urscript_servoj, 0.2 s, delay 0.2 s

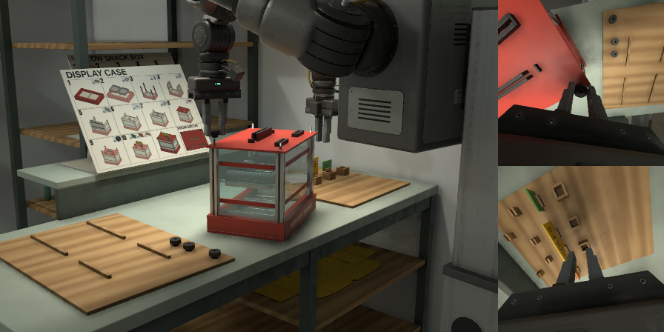R joints 101 24 -123 64 -68 21 41, 642 -318 147, 0 0 -100, -100 0 0, 20. L joints 118 28 -116 115 -68 17 162, 480 202 244, 0 0 -100, 23 97 0, 24. Torso joints 805. Base. Camera -587 957 454, 76 -61 -22, -63 -78 0
servoj([1.7547, 0.4246, -2.1498, 1.1184, -1.1822, 0.3656, 0.7183]) # right
rq_move(208) # right
servoj([2.0576, 0.4813, -2.0323, 2.0134, -1.1848, 0.2885, 2.8244]) # left
rq_move(199) # left
set_torso([0.805])
set_base([0.000, 0.000, 0.0000])

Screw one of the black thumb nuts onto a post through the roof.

servoj([2.0558, 0.4852, -2.0342, 2.0122, -1.1851, 0.2860, 2.8198]) # left
rq_move(210) # left
set_base([0.000, 0.000, 0.0001])
